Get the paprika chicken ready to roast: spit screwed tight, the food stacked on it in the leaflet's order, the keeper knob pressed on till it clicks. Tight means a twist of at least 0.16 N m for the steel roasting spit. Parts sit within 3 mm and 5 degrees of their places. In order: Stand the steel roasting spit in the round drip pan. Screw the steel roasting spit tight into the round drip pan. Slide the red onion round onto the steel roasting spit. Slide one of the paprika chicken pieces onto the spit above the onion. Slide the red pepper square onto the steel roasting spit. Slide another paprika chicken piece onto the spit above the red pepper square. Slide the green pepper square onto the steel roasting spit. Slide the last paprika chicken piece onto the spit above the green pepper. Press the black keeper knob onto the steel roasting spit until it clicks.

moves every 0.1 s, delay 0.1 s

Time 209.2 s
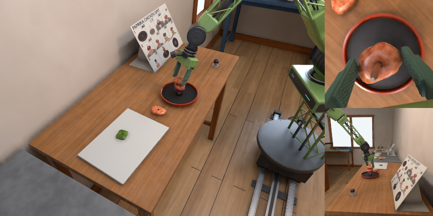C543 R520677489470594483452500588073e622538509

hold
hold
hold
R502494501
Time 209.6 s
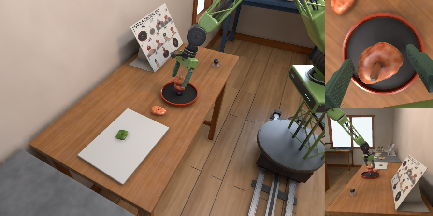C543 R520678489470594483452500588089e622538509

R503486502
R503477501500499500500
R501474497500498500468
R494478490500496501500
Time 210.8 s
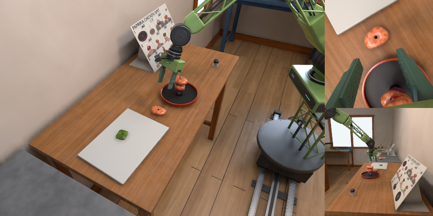C543 R499669464472592473431500572057e612548499

R464513462498489502500
R464514462497489502500
R465515462497490502500
R465516462498490502500
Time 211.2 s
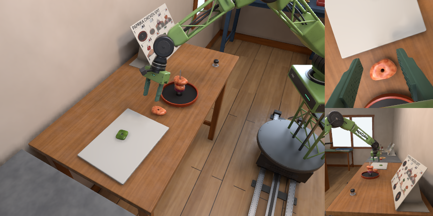C543 R483674447475591466420500560057e599564492

R465517462498489502500
R465518463497489502500
R467518464497490501500
R470518467497491501500
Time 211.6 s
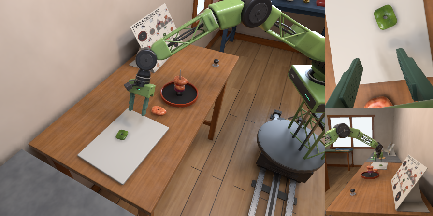C543 R468682431480589460411500546057e586586484

R473517470498492502500
R478513477498494502500
R484510484498496501500
R491505491499498500500
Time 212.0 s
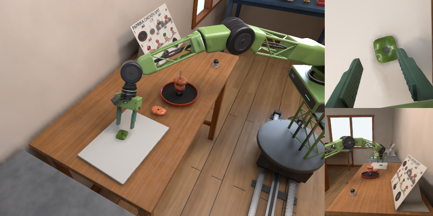C543 R456689418484588456406500534057e576612477

R497503496
hold
hold
hold
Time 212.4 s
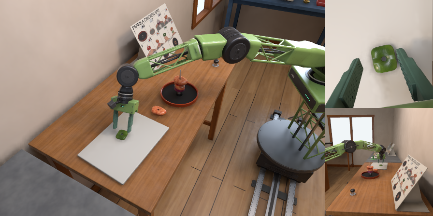C543 R454690415485588455405500532057e573619476

hold
R497506499
R495513498499500501500
R495519497
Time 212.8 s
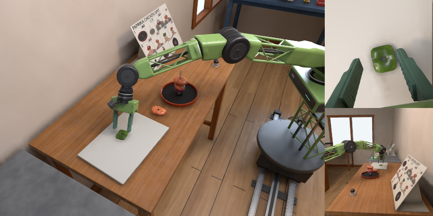C543 R453691415485588455405500532057e573621476

R497516497
R498512497
R500507499
R500502500
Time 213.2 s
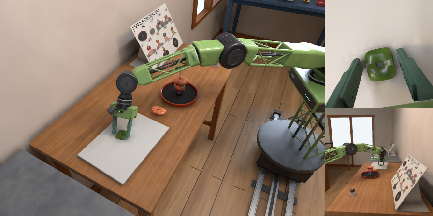C543 R452698414484587454405500532057e572626475

hold
hold
R501500500500500500484
hold
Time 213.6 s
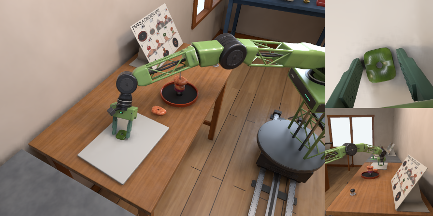C543 R452699414484587454405500532057e572626475

R500500500
hold
R500499500
R501494501500500500495
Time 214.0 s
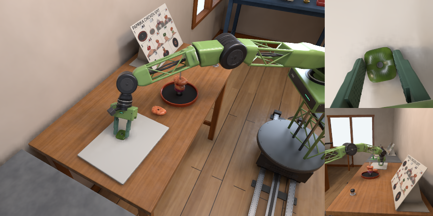C543 R452699414484587454405500532045e572626475

R502488502
R503479503
R503474504
R503476504
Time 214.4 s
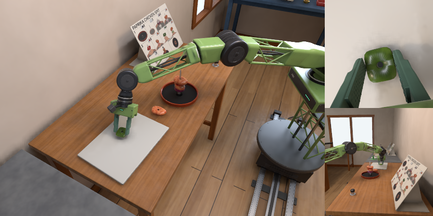C543 R453694415484587454405500533045e573622476

R502485502
R501494501
hold
hold
